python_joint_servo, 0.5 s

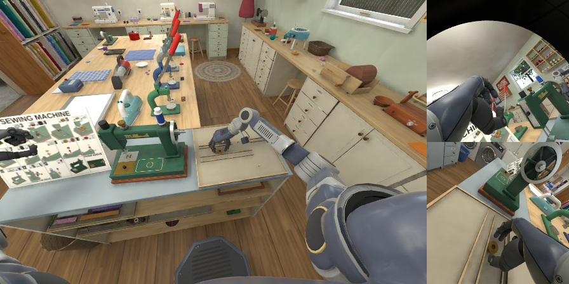R joints 39 57 -72 66 87 -72 -64, 543 -137 31, 0 2 -100, 17 98 2, 40, tips 15 19 125, 24 74 125, 6 74 125, -10 40 66, -21 39 59. L joints 58 74 -27 7 126 -115 -94, 515 485 273, 46 -79 -41, -23 34 -91, 12, tips 17 -28 106, 17 -66 108, 6 -43 74, -10 -40 66, -21 -39 59. Torso joints 647. Base. Head -11 50. Camera 110 -14 624, 63 -13 -77, -20 -98 0
right.servo_j([0.675, 0.996, -1.250, 1.146, 1.514, -1.263, -1.116])
right.gripper.move(0.040)
right.move_thumb(0.015, 0.019, 0.125)
right.move_index(0.024, 0.074, 0.125)
right.move_middle(0.006, 0.074, 0.125)
right.move_ring(-0.010, 0.040, 0.066)
right.move_little(-0.021, 0.039, 0.059)
left.servo_j([1.007, 1.294, -0.475, 0.120, 2.205, -2.004, -1.637])
left.gripper.move(0.012)
left.move_thumb(0.017, -0.028, 0.106)
left.move_index(0.017, -0.066, 0.108)
left.move_middle(0.006, -0.043, 0.074)
left.move_ring(-0.010, -0.040, 0.066)
left.move_little(-0.021, -0.039, 0.059)
torso.move(0.647)
base.move(0.000, 0.000, 0.000)
head.move(-0.200, 0.869)

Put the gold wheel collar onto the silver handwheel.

right.servo_j([0.664, 0.978, -1.250, 1.118, 1.507, -1.247, -1.140])
right.move_index(0.024, 0.074, 0.126)
left.servo_j([1.004, 1.298, -0.476, 0.112, 2.204, -2.005, -1.640])
left.move_middle(0.006, -0.044, 0.073)
